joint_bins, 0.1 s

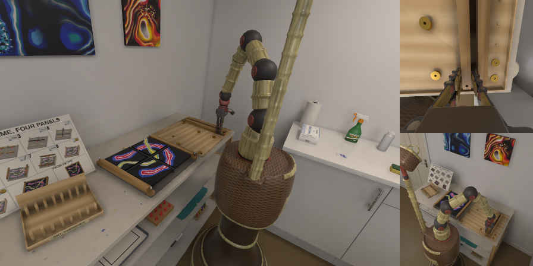R joints 46 20 27 106 -1 27 -45, 376 -359 900, 0 -1 -100, -1 -100 1, 24. Torso joints 265. Base. Camera -106 883 1515, 41 -79 -45, -86 -51 10

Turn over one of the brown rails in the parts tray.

128 127 128 128 128 129 128 41 128 128 128 128
